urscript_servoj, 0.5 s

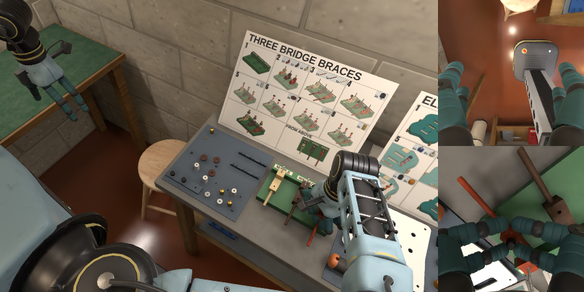R joints 79 73 -95 89 87 -74 -36, 463 -434 889, 0 0 -100, 61 79 0, 1, tips 19 -9 108, 19 8 108, -19 10 109, -19 -10 109. L joints -7 126 13 140 -62 66 -39, 318 250 1047, 0 0 -100, 0 -100 0, 112, tips 19 66 131, 19 -66 131, -19 -66 131, -19 66 131. Torso joints 729. Base. Camera 93 -344 1553, 51 29 -81, 52 -86 2
servoj([1.3808, 1.2780, -1.6637, 1.5590, 1.5190, -1.2979, -0.6258]) # right
rq_move(252) # right
set_thumb([0.019, -0.009, 0.108]) # right
set_index([0.019, 0.008, 0.108]) # right
set_middle([-0.019, 0.010, 0.109]) # right
set_ring([-0.019, -0.010, 0.109]) # right
servoj([-0.1198, 2.2059, 0.2306, 2.4472, -1.0818, 1.1477, -0.6867]) # left
rq_move(0) # left
set_thumb([0.019, 0.066, 0.131]) # left
set_index([0.019, -0.066, 0.131]) # left
set_middle([-0.019, -0.066, 0.131]) # left
set_ring([-0.019, 0.066, 0.131]) # left
set_torso([0.729])
set_base([0.000, 0.000, 0.0000])

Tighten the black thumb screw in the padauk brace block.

servoj([1.3583, 1.2910, -1.6393, 1.5043, 1.5277, -1.2983, -1.9428]) # right
rq_move(250) # right
set_thumb([0.019, -0.008, 0.109]) # right
set_index([0.019, 0.007, 0.109]) # right
set_middle([-0.019, 0.008, 0.109]) # right
set_ring([-0.019, -0.008, 0.109]) # right
servoj([-0.1208, 2.2060, 0.2304, 2.4470, -1.0827, 1.1469, -0.6867]) # left
set_base([0.000, 0.000, -0.0001])
